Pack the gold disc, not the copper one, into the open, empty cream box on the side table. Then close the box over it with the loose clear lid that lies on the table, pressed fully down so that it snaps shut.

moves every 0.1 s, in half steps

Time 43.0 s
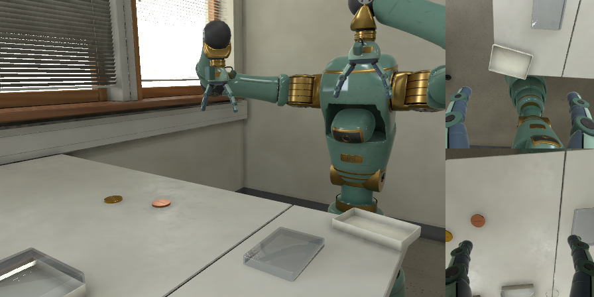C512 R501515455500600500581500441083t500451596i500549597e497499512 L572506414500600500419500559083t500550596i500451597e625491396

R502498501 L502498501
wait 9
R504504501 L504506501
R503518499e498518496 L503518499e497520498
R502534501e497536493 L502534501e496536495
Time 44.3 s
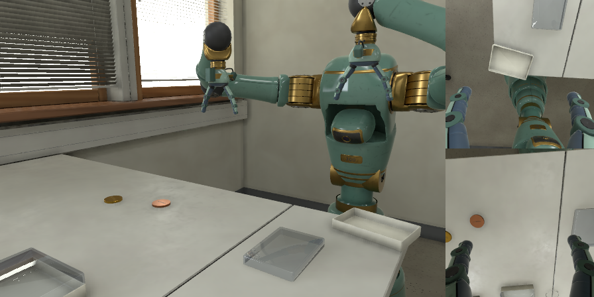C512 R501517455500600500581500441083t500450596i500549597e497501512 L572508414500600500419500559083t500550596i500451597e625493396

R500546500e496546495 L500546500e495548494
R502552501e495548497 L502552501e496552492
R503548502e495548497 L503548502e496550492
R503540502e496542495 L503540502e497542493
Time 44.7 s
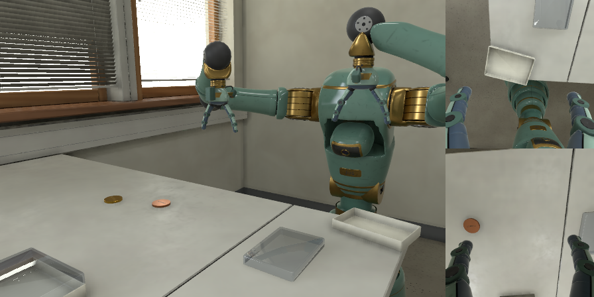C512 R501528455500600500581500441083t500450596i500549597e496511512 L572519414500600500419500559083t500550596i500451597e624504394

R502534501e496536495 L502534501e496536495
R502534501e496538495 L502536501e496540495
R503530502e496540492 L503532502e495540494
R505518503e496530492 L505518503e495528497
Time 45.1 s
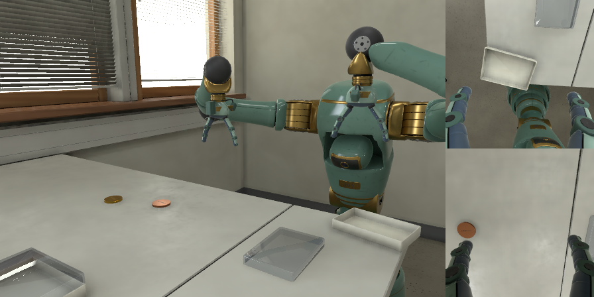C512 R501536455500600500581500441083t500450596i500549597e495520512 L572527414500600500419500559083t500550596i500451597e624512393

hold
L503498502
hold
hold
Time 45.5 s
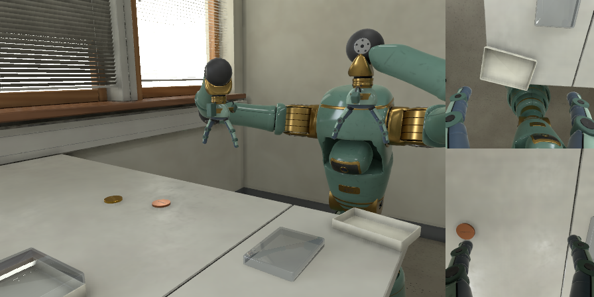C512 R501536455500600500581500441083t500450596i500549597e495521512 L572527414500600500419500559083t500550596i500451597e623513393

hold
R478508507496506502500t500507499i500491498e503496514 L513500492e517494500
R452516513493512507500t500512496i500488496e503500531 L526500484e534492499
R432524521489516509500t500512495i500489495e504510537 L537498477e549486502
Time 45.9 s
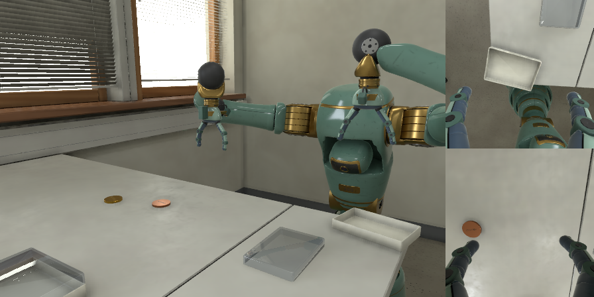C512 R494539457497600496577500436069t500459595i500539595e495521515 L575528412500600500419500559083t500550596i500451597e627512393

R416532523488518511500t500509493i500495495e503518538 L545498470e560486505
R410534525487520513500t500504496i500496495 L550498466e566484509
R410534525488522514500t500504499i500494500 L553500461e567488512
R410536525488522514500t500512499i500481498 L556500461e565490515
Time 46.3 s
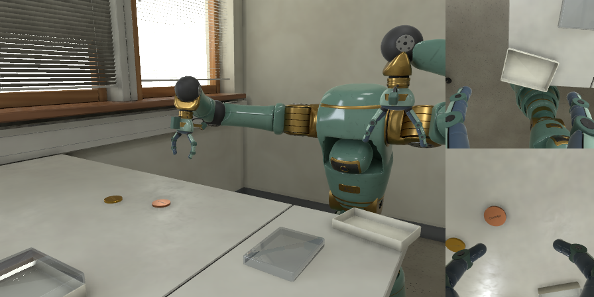C512 R474547462487598488566500425055t500466590i500533591e497524524 L586528404500600500419500559083t500550596i500451597e642508395

R408536524487522515500t500502501i500496500 L555500462e561492517
R407534526489522516500t500508500i500487497 L555498462e555502516
R410534525491522516500t500511498i500482493 L555498462e548516511
R411534524491522516500t500514496i500480492 L555500462e539518510
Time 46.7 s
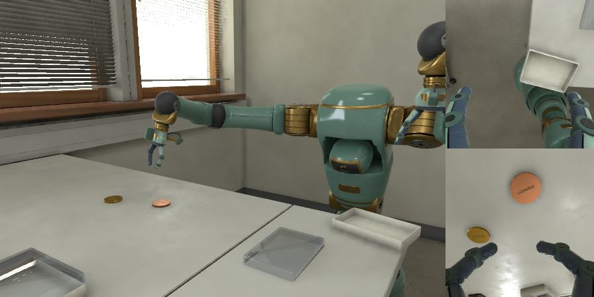C512 R453555467474595484553500415026t500478590i500515588e497527527 L597528396500600500419500559083t500550596i500451597e654509398

R408534524490520515500t500490499i500515500 L553500461
R408534524491520516500t500496499i500509501 L551498465
R411534524493522517500t500493496i500515499 L546500468
R419532522493520517500t500494499i500513501 L540500474
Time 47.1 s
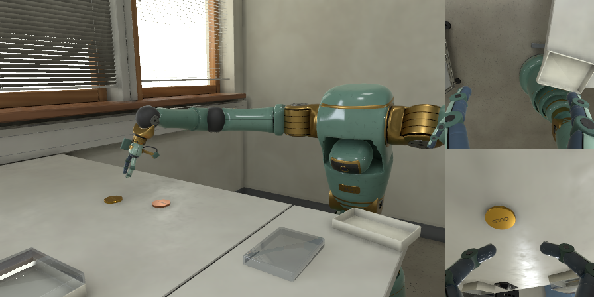C512 R432563472460590484539500408037t500475587i500523587e496529523 L608528388500600500419500559083t500550596i500451597e662513401

R428528521494518515500t500491501 L532498478e518502510
R447520514495514511500 L525498485e513496509
R467512509497508508500 L517498490
R485504507 L509500497
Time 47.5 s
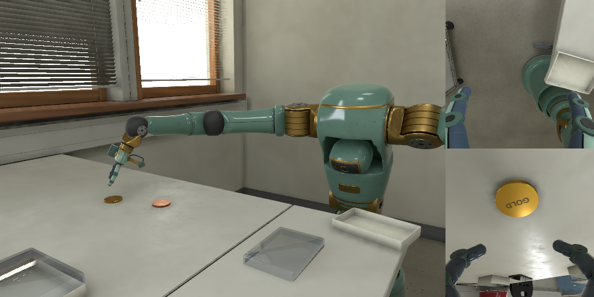C512 R422567475452587485531500405057t500466589i500533590e495531517 L612528385500600500419500559083t500550596i500451597e665513402

L504500501
hold
R503498499
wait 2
R504496501
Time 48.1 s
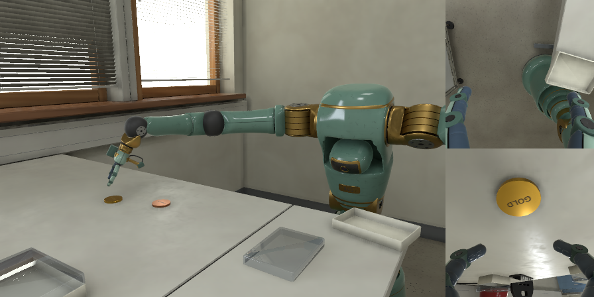C512 R421567475452587485531500405057t500466589i500533590e495532516 L612528385500600500419500559083t500550596i500451597e666513403

hold
L503498502
hold
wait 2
R506520502
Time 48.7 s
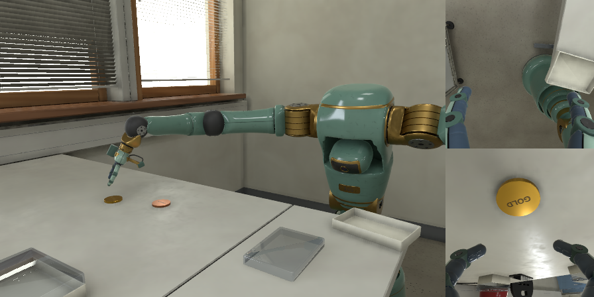C512 R422567475452587485531500405057t500466589i500533590e495531517 L612528385500600500419500559083t500550596i500451597e666514403

R508542503
R505550503
R503546502
R504534501
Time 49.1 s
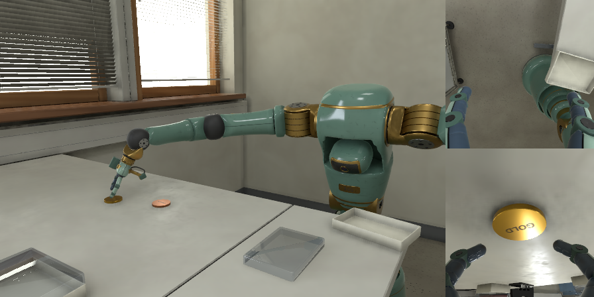C512 R422577475452587485531500405057t500466589i500533590e495535517 L612528385500600500419500559083t500550596i500451597e666514403

R504522501t500502498i500497497
R503516499t500503500i500496500
R502510501t500507499i500491499
R502506501t500503497i500496497
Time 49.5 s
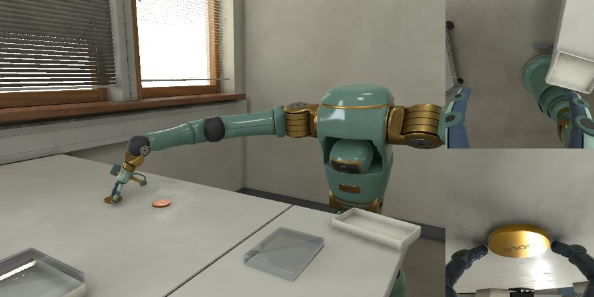C512 R422580475452586485531500405052t500468588i500531588e495536517 L613528385500600500419500559083t500550596i500451597e666513403

R502510501
Rt500500499i500501500 L499498502
Rt500502503i500494501
Rt500508503i500488500
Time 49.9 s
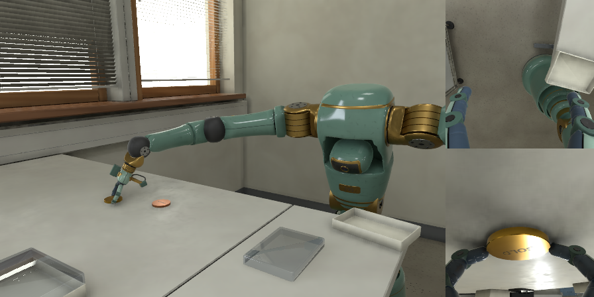C512 R422581475452586484531500405048t500469586i500529586e495537517 L613528385500600500419500559083t500550596i500451597e666513403

Rt500511501i500483497
hold
Rt500511497i500484494
R502506501t500515496i500481492
R507500500501500496500t500522492i500472483
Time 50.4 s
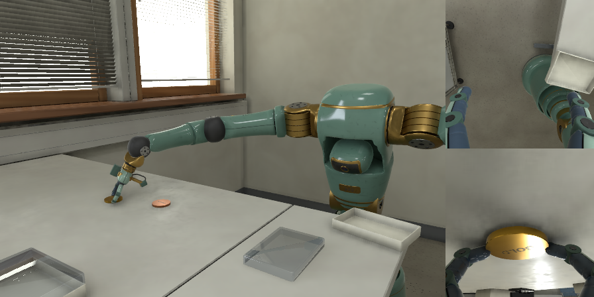C512 R422581475452586485531501405045t500470586i500526586e495537517 L612528385500600500419500559083t500550596i500451597e666513402

R515494496502500489500t500526490i500469478
R527494492505500482500t500526488i500469476
R537496489507500476500t500526485
R541496487508500474500
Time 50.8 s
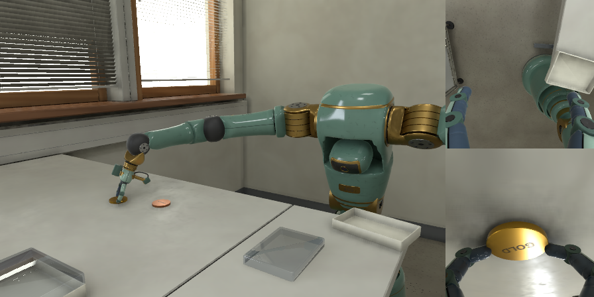C512 R428580473463592488531500405043t500471587i500525585e495536515 L612527385500600500419500559083t500550596i500451597e666513403

R542498485508500471500
R542498485508500471500
R542500485509500472500
R542500485509500472500
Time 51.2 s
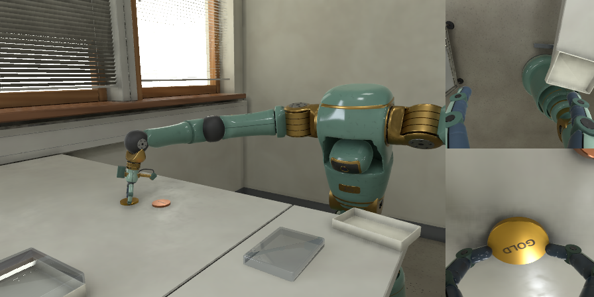C512 R437580470483598495531500405043t500472586i500526586e495535510 L612527385500600500419500559083t500550596i500451597e666513403

R538500487508500474500
R530502492506500480500
R522502493505500486500t500522490i500473484
R512500496t500508498i500488497
